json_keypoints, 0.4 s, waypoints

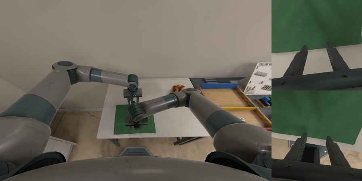R 313 -5 59, 0 -1 -100, 6 -100 1, 53. L 506 20 61, 0 0 -100, -6 100 0, 53. Base. Head 0 52. Camera 132 0 717, 61 0 -79, 0 -100 0
{"right": {"points": [313.6, -4.0, 179.1, 311.0, 31.8, 58.9, 315.1, -41.3, 59.3]}, "left": {"points": [506.5, 19.6, 181.5, 504.2, 56.1, 61.6, 508.4, -16.3, 61.4]}, "base": [0.0, 0.0, 0.000], "head": [-0.001, 0.907]}

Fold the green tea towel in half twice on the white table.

{"right": {"points": [313.2, 5.7, 171.1, 312.1, 41.9, 50.9, 314.2, -31.3, 51.2]}, "left": {"points": [507.8, 14.6, 173.5, 507.2, 50.2, 53.3, 509.4, -22.4, 53.7]}, "base": [0.1, 0.4, 0.000], "head": [0.014, 0.906]}
